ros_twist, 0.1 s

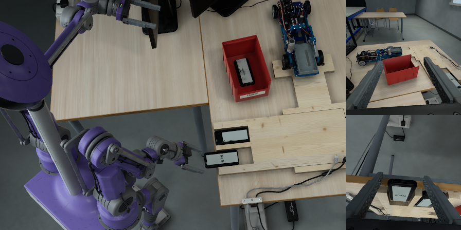R 259 -278 14, 41 -40 -82, 70 71 0, 80. L 494 93 408, 50 -82 -26, -83 -54 11, 80. Camera -141 -775 1719, 25 38 -89, 65 -75 -13

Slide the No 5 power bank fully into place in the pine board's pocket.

right_twist: {linear: {x: -0.014, y: 0.013, z: 0.002}, angular: {x: 0.01, y: 0.05, z: -0.01}}
right_gripper: {position: 0.040}
left_twist: {linear: {x: 0.000, y: 0.000, z: 0.000}, angular: {x: 0.00, y: 0.00, z: 0.00}}
left_gripper: {position: 0.080}
